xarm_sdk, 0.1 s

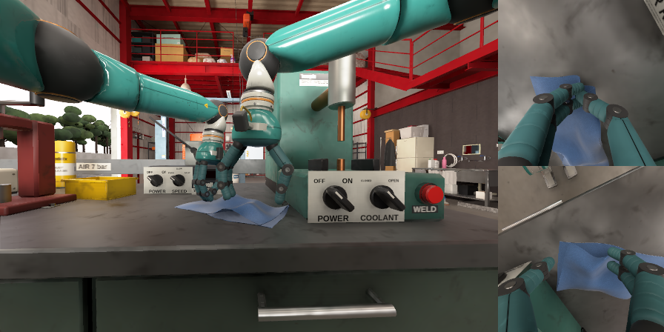R 488 -24 874, 3 4 -100, 34 94 5, 79, tips 0 -49 145, 12 47 147, -12 48 147. L 645 89 839, -8 7 -99, 70 -70 -10, 0, tips 0 0 145, 12 -3 147, -12 -1 146. Camera 179 -3 930, 100 -4 -2, -4 -100 0
right.set_servo_cartesian([487.7, -23.7, 874.4, 177.1, 0.7, 160.1])
right.set_gripper_position(532)
right.move_thumb(0.0, -48.7, 145.3)
right.move_index(11.5, 47.0, 146.9)
right.move_middle(-11.5, 47.6, 146.8)
left.set_servo_cartesian([645.5, 89.4, 839.2, -174.1, 0.5, 45.0])
left.set_gripper_position(0)
left.move_thumb(0.0, 0.2, 144.5)
left.move_index(11.5, -3.3, 146.5)
left.move_middle(-11.5, -1.1, 145.5)

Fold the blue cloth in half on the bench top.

right.set_servo_cartesian([509.6, -29.4, 879.4, 176.0, 0.8, 151.1])
right.set_gripper_position(568)
right.move_thumb(0.0, -51.3, 145.1)
right.move_index(11.5, 50.0, 146.6)
right.move_middle(-11.5, 50.9, 146.5)
left.set_servo_cartesian([645.6, 89.2, 837.6, -174.1, 0.5, 45.0])
left.set_gripper_position(3)
left.move_thumb(0.0, -13.4, 136.9)
left.move_index(11.5, 8.0, 141.2)
left.move_middle(-11.5, 9.4, 140.5)
